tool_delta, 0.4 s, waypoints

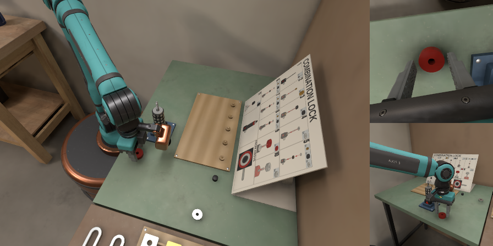R -166 631 388, 0 100 0, 18 0 98, 49. Camera 655, 0 78 63, 100 0 0

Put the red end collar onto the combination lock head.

R500500509
